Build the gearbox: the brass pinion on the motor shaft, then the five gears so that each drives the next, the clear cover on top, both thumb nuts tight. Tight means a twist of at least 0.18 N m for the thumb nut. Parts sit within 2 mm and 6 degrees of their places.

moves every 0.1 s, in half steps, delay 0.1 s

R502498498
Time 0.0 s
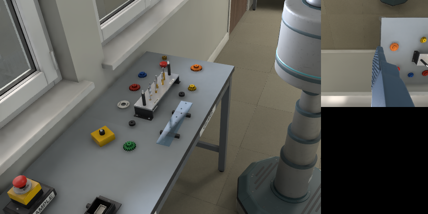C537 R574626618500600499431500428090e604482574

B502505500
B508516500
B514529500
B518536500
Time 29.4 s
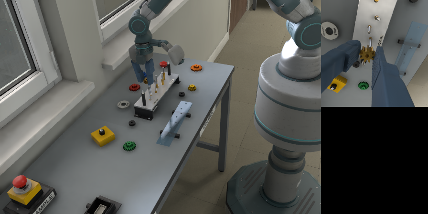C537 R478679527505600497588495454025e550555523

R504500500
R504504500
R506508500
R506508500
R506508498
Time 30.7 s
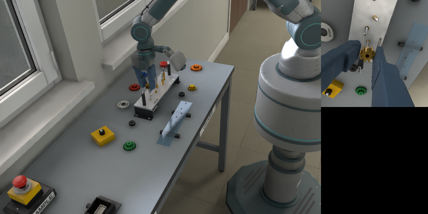C537 R480685526505600498589495454025e548557523

R502510502
R502508502
R504508502
R502510502
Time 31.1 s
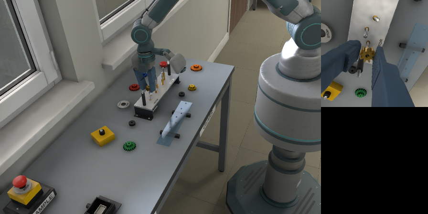C537 R480688526505600498589495455025e547558523

R502510500
R502510500
R504508502
R504508502
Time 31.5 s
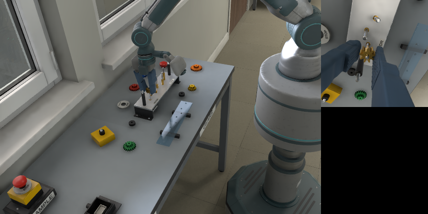C537 R480690526505600498589495454025e546560523

R502510502
R502510502
R502510502
R502508502
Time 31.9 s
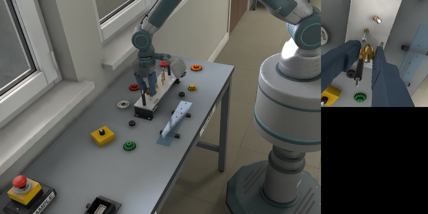C537 R480693526505600498589495454025e545561523

R502510500
R502510500
R502508502
R504508502
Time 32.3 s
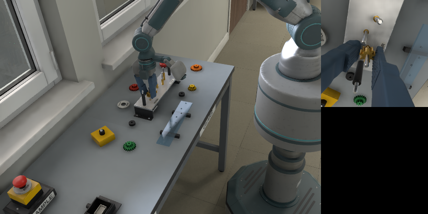C537 R480695526505600498589495454025e543563523

R504508502
R502510502
R502510502
R502510502
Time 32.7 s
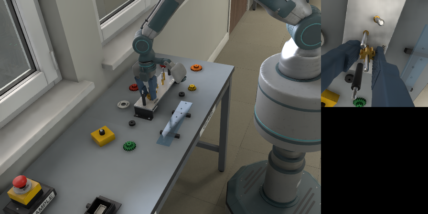C537 R480697526505600498589495455025e542564523

R502508502
R502508502
hold
hold
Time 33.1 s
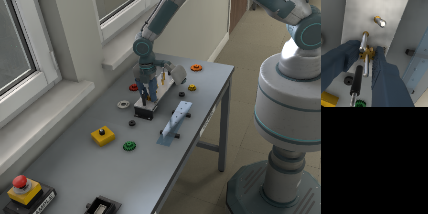C537 R480700526505600498589495454025e541565523

R504500500500500500510
R504498500500500500507
hold
hold
R504494500
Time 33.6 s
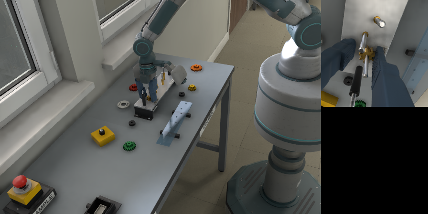C537 R480700527505600498589495454032e541565523

hold
R504492500
R506490498
R506480498
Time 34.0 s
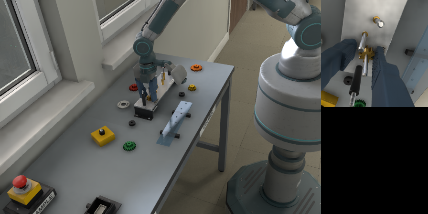C537 R480699527505600498589495454032e542565523

R504466500
R502446500
R502430500
R504424500
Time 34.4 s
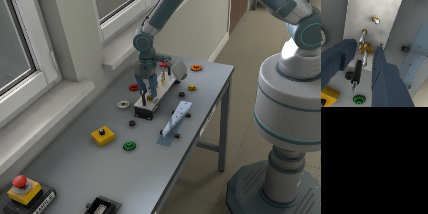C537 R480695526505600498589495454032e545561523

R502426502
R500440518
R497456536500500500522
R494474564500498498500
